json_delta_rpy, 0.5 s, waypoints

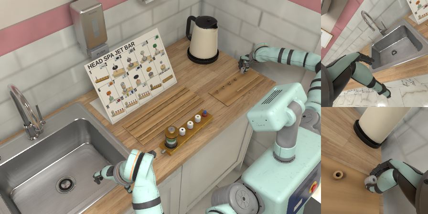R 561 -502 27, 0 1 -100, 92 -39 0, 23, tips 13 21 104, 20 56 106, 5 57 105. L 356 477 272, 0 1 -100, -91 -42 -1, 81, tips 13 10 103, 18 -89 104, 3 -90 105. Base. Camera -89 690 1118, 50 -46 -73, -68 -73 -1

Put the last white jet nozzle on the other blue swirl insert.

{"right": {"position": {"x": -0.4, "y": 2.5, "z": 12.6}, "grip": 0.06, "thumb": {"thumb_x": 0.5, "thumb_y": 11.2, "thumb_z": -3.1}, "index": {"index_x": -1.0, "index_y": -6.5, "index_z": -1.6}, "middle": {"middle_x": 0.0, "middle_y": -3.8, "middle_z": -1.7}}, "left": {"position": {"x": -0.1, "y": 0.1, "z": 0.0}}, "base": {"forward": 0.1, "left": 0.0, "turn_left": 0.0}}
